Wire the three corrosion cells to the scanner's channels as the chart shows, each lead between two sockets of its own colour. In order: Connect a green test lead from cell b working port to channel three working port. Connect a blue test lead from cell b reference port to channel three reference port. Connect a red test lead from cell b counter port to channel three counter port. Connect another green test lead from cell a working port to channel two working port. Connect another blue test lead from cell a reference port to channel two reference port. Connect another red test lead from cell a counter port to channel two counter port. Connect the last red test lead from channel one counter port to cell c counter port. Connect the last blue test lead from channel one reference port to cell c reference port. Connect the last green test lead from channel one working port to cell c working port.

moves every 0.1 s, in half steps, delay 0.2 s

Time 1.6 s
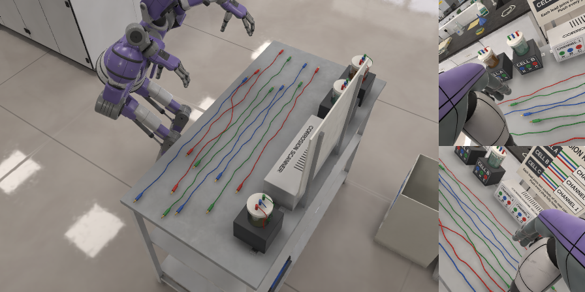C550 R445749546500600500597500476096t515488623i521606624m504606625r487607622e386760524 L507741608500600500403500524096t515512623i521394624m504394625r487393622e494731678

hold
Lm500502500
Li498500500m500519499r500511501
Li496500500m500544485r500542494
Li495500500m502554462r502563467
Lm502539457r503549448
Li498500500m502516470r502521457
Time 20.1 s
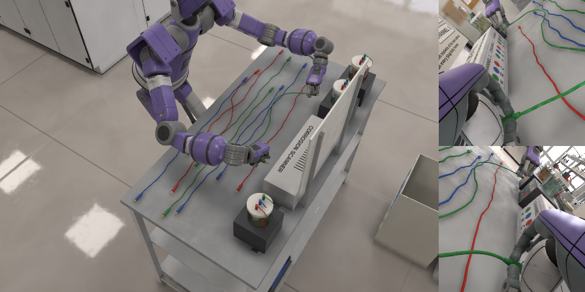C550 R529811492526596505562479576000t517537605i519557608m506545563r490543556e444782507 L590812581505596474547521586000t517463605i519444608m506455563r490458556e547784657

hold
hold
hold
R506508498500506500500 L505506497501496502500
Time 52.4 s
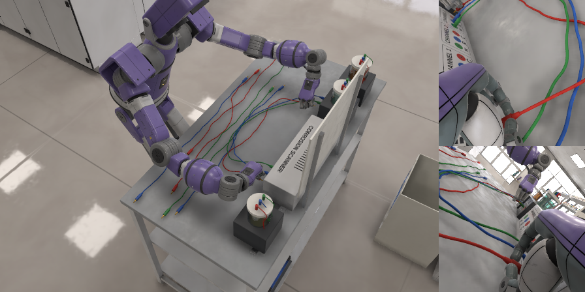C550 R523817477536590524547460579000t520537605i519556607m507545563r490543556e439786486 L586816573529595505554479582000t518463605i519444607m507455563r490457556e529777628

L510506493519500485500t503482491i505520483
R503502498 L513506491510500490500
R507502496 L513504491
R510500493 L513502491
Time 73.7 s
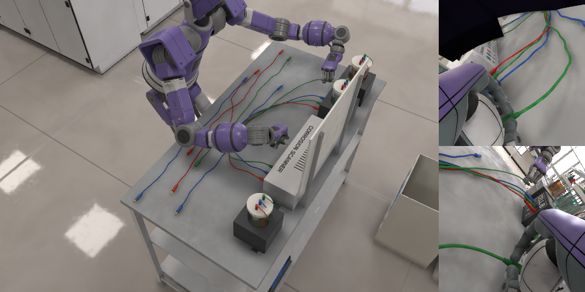C550 R550815518533594502555479581000t518536606i519556607m507545562r490543555e458797517 L612815609504596472555521581000t518463605i519443608m506456564r490458556e559781665

hold
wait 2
R506506498502498503500 L505508497500498500500
R511512498504498507500 L509514492500496500500
R512514497504498507500 L509514492501496502500
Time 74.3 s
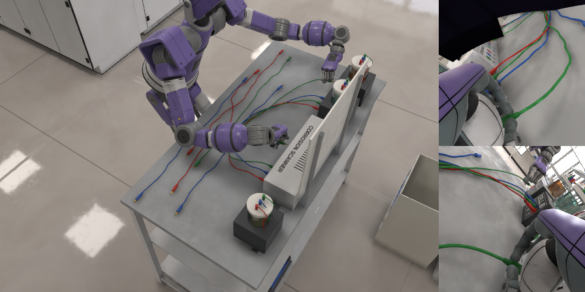C550 R550815518533594502555479581000t518536606i519556607m507545562r490543555e458797517 L612815609504596472555521581000t518463605i519443608m506456564r490458556e559781665

R511512495503500505500 L507512493
R510506493502500503500 L509506492500498500500
R510500493 L510502491
R510500493 L510500493
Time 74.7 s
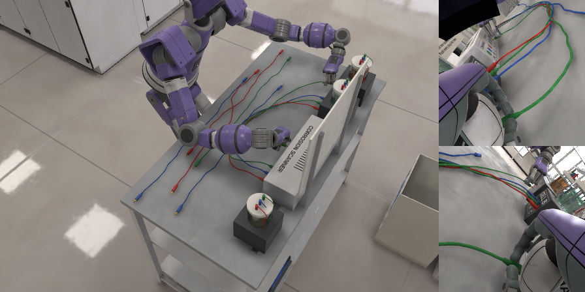C550 R552818517528596505555479581000t518536606i519556607m507545562r490543555e462795517 L614818607504596473553521582000t518463605i519443608m506456563r490458556e560781662

R510500493 L508500494
R508498494 L509500496
R507500496 L507500496
R505500497499500498500 L505498497499500498500
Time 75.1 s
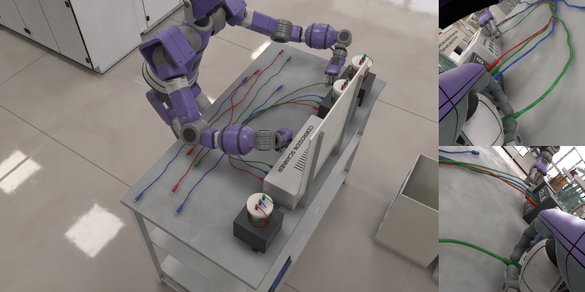C550 R554818516528596506555479581000t518536606i519556607m507545562r490543555e464794517 L616818606504596473553521582000t518463605i519443608m506456563r490458556e561779660

R503498498497502495500 L505498497497498495500
R503494498494504492500t501511495i503489492r500500501 L505496497494498492500
R504492495492504488500t501513493i503487490 L506492498492498488500
R503490493491502487500t501515492i503485489 L508490497491496487500
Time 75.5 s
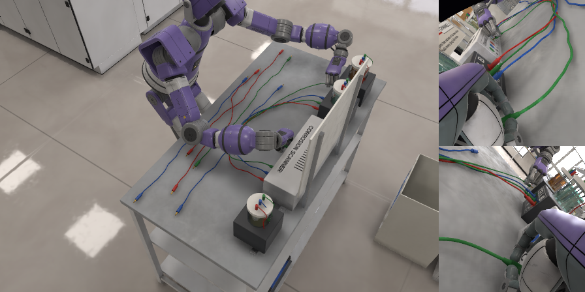C550 R555818516529596505555479581000t518536606i519556607m507545562r490543555e465794517 L616818605506596472553521582000t518463605i519443608m506456563r490458556e561779659

R503490493492502488500t501517490i504483487 L509488499491496487500
R504492492493504490500t501519489i504481485 L511488498492496488500
R504494492493504490500t502520488 L508490497492496488500
L506494498
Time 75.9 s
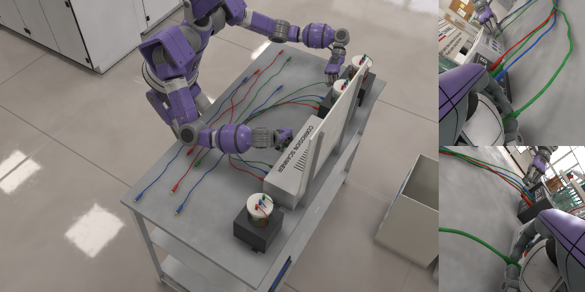C550 R556816515537593499555479581000t519536606i519557607m507545562r490543556e462796517 L617817605514593467553521582000t519463605i518443608m506456564r490458556e559782663

R501494497i504480484
hold
L504494499
hold
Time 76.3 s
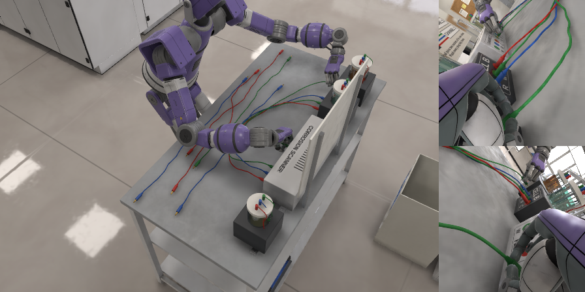C550 R556816514540591496555479581000t518536606i519557608m507545562r490543556e460796518 L618816605519592465553521582000t518463605i518443608m506456564r490458556e557783665

R501496497496502493500 L504494499496498493500
R502496496490502485500 L504494499491498487500
R502498496488502482500 L506496501490496485500t501480487i505521484m500499499r500499500
R502496496487504480500 L507496500489496483500
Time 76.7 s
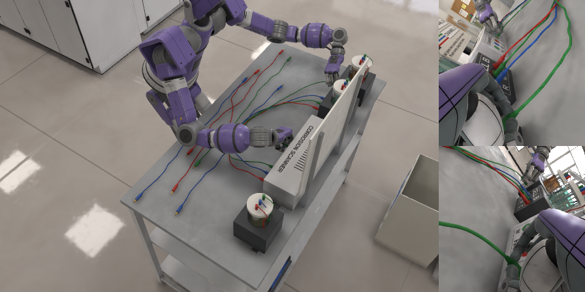C550 R556816514541591495555479581000t518536606i519557608m507545562r490543556e460797518 L618816604520591464553521582000t519463605i518443608m506456564r490458556e557784665

R502496496485504478500 L507496500487496480500
R502496496485506478500 L506496498484494477500
R504498495485506478500 L508494497483494475500
R504498495485506478500 L508494497483494475500
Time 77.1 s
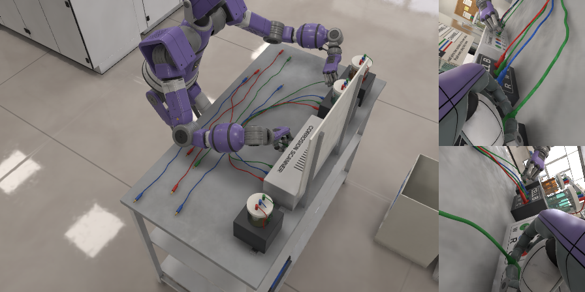C550 R557816514553584486554480582000t519536606i519557608m507545562r490543556e455800520 L618816604531585458554521582000t518463605i519443608m506455563r490457556e553788669

R504498492493504486500 L509496496
R509498489501502497500 L513498494499498498500
R513498487502500503500 L516496492502500503500
R514498485 L518496490
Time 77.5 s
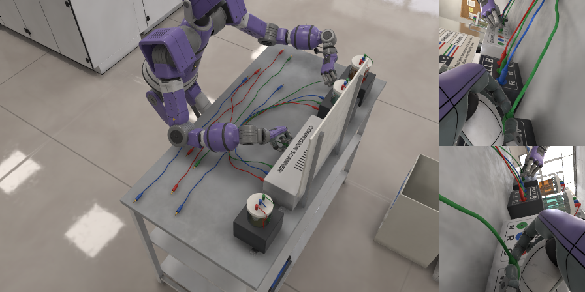C550 R557815514562575477554480582000t519536606i519557607m507545562r490543556e450804523 L619816604544576452554521581000t518463605i519443608m506455563r490457556e547792672

R516498484 L518498490
R515498487500502500500 L516496492
R514498488t500519490 L518496490500498500500t501482490i504520485
R516498484 L519496489t502481489i504520486
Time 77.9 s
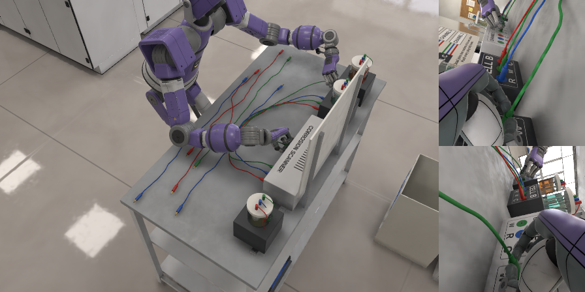C550 R559816513561576479554480582000t520536605i519557607m507545562r490543556e452802523 L620816603542577452554521581000t518462604i519443607m506455563r490457556e550791670

hold
Rt501520488i504481487
R514496485
hold
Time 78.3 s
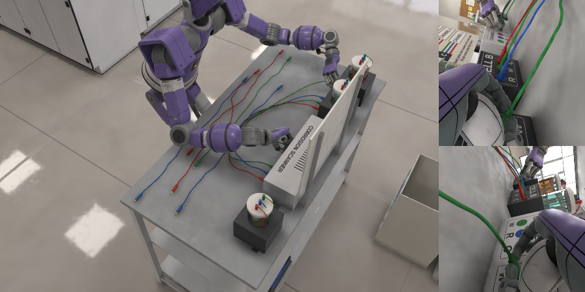C550 R559816513561577479554480582000t520536605i519557607m507545562r490543556e453802522 L621817603542578453554521582000t519462603i519443607m506455563r490457556e550791669

Rt500518490i504482488 Lt501483492i503518489
R508496490t500508496i502491495 L511494495t500492497i501509496
R499496496t500499500i500499500 L502494499t500501500i500501500
R496496501i500501500 L498494501498500501500i500500499
R494496502t499498501i499501500 L498494504t500501499i500499499
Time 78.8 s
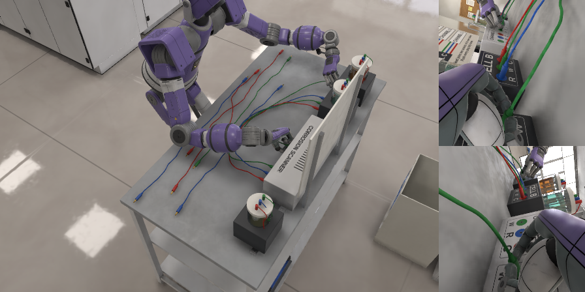C550 R559816512561576479554480582000t521536604i519557608m507545562r490543556e453802522 L621816603542577453554521582000t519462603i519443607m506455563r490457556e550791669

R492486506t500497501i500502499 L496488505t500502500i500499499
R487470509t500496501i500503499 L492480506t500503500i500498499
R475456517501500502500t498495500i499506499m500499505r500498504 L488474508501496502500t499506503i500495500m500501505r500502504
R464446522503504501500t497498500i499504500m500499506r500497506e481500496 L485470510501492504500t499505502i499495500m500502507r500503506
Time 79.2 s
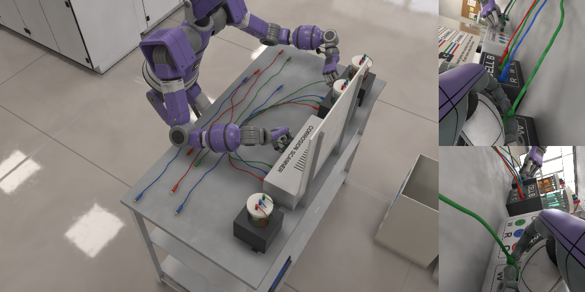C550 R558814513561576478554480581004t521533605i519559608m507545562r490543556e451802522 L621815603542577452554521581002t519465603i519440607m506455563r490457556e549791671

R443448509508514504500m499500507r500497507e463502499 L480466513501482509500t499503502i499497501m500502508r500503507
R421456486513526508500m499500506r500499506e442500496 L475462517503472515500m500500506r500501505
R408470453514534510500t499500501m500500505e428496491 L469462519504468517500m500499504r500500504
R406486429517538510500m500500502e426492490 L466466521504466517500
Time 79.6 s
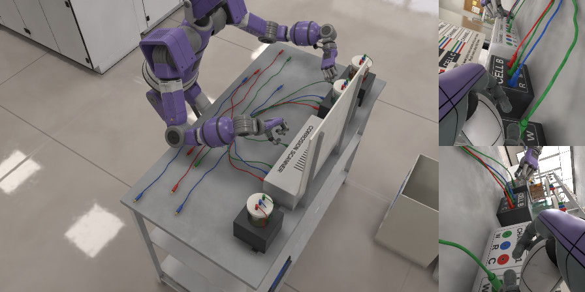C550 R550804516559578477558478578009t518530606i518564607m507544568r490540562e446802521 L618809606543579456547522585009t518471606i518436607m506457570r490460562e547791676

R410494414517538510500m500500502r500500501e429486492 L461474514504466517500
R410496406515538512500e435482493 L455478509502464518500m500500501
R412500405515538512500e443482495 L452486501502466518500
R411502404518540512500e449482493 L449492496503466519500
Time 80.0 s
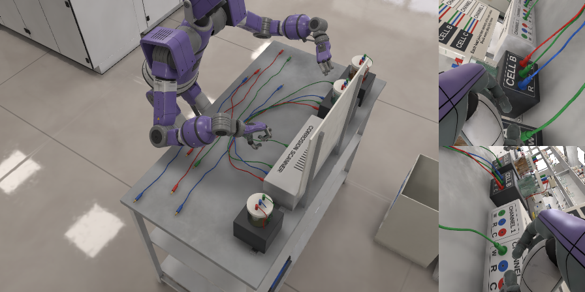C550 R530800502547584473578475557009t517530607i518564607m506544573r490540565e430801520 L610802610542585469522524595010t518471606i518435608m506456573r490460566e541791685

R411500401518540512500e457480493 L450496490503464519500
R415502403515540512500e464478490 L451500488502464518500
R416504400515540512500e471478489 L450502483504466517500
R413506400516540513500e475476485 L450504483505466518500
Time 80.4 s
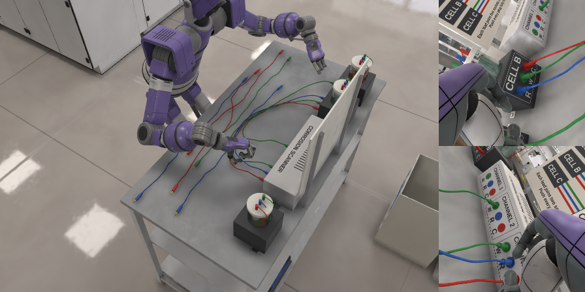C550 R510800482532591473593477530009t517530607i518564607m506543574r490540566e419797519 L599800610537591482493522597010t518471606i518435608m506456574r490460566e536792689

R414504401515540512500e480472482 L453504481503464519500
R415508403515540512500e484470480 L454510478503464519500
R416510400515540512500e489468476 L454514475504466517500
R414512398516540513500e495466472 L458516473504466517500
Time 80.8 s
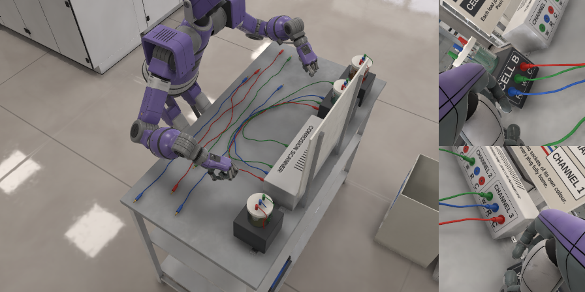C550 R491801462517596477599483499009t517530607i518564607m506543574r490540566e414792516 L589801607528596493466517592010t518471606i518435608m506456574r490460566e533796687

R422516406515538512500 L461518471503464519500
R431520416512534511500 L465520470503466519500
R442524428509528510500 L471522471504470517500
R456526443507522507500 L478522474503474512500
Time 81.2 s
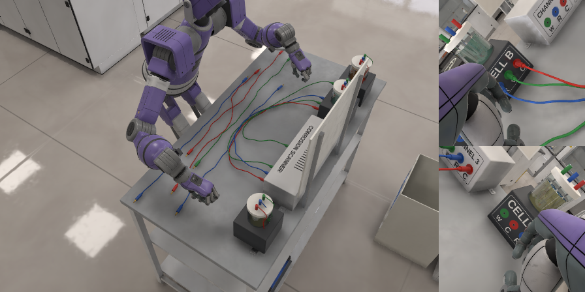C550 R473804441503599487595493470009t517530607i518564607m506543574r490540566e412785510 L579805602516599501442509581010t518471606i518435608m506456574r490460566e534801678

R474520465505514504500 L486514483503482508500
R491508487501506502500
hold
R501500502
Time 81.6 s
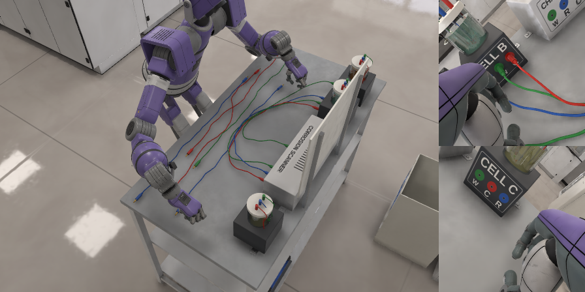C550 R463809429497600494589500454009t517530607i518564607m506543574r490540566e414780506 L574809597506600505427501568010t518471606i518435608m506456574r490460566e534805668

hold
B494501500
B481505499
L497500502 B465509498
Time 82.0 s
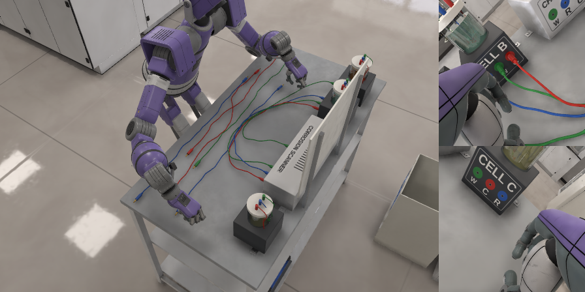C550 R463809429496600493589500454009t517530607i518564607m506543574r490540566e414780506 L574809597506600506426501568010t518471606i518435608m506456574r490460566e534805668

B454513498
B452513498
B458512498
B471508498
